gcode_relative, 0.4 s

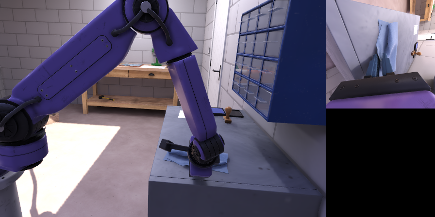R 472 -200 926, 52 56 -65, 44 47 76, 14. Camera 41 -550 1254, 62 73 -29, 77 -64 4

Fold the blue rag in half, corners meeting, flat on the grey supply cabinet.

G91 G1 X-15.7 Y-15.7 Z32.1 A-6.9 B6.3 C-0.3 S20.0
